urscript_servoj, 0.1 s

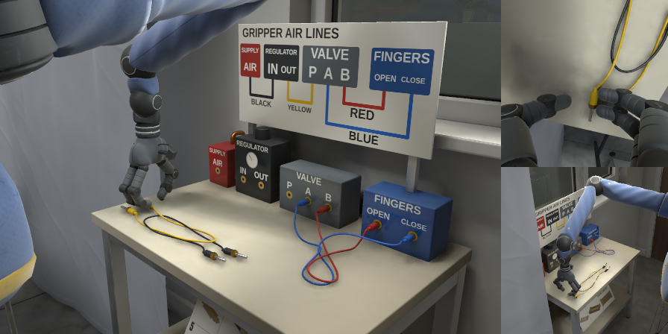R joints 101 11 -118 99 -63 6 7, 712 71 12, 0 0 -100, -99 16 0, 39, tips 0 -32 159, 15 30 160, -15 30 160. Torso joints 606. Camera -191 -627 447, 87 40 -29, 42 -91 -1
servoj([1.7635, 0.1846, -2.0569, 1.7358, -1.0948, 0.1106, 0.1269])
rq_move(189)
set_thumb([0.000, -0.032, 0.159])
set_index([0.015, 0.030, 0.160])
set_middle([-0.015, 0.030, 0.160])
set_torso([0.606])

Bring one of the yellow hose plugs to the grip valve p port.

servoj([1.7587, 0.1848, -2.0589, 1.7358, -1.0923, 0.1049, 0.1264])
rq_move(199)
set_thumb([0.000, -0.029, 0.158])
set_index([0.015, 0.025, 0.160])
set_middle([-0.015, 0.025, 0.160])
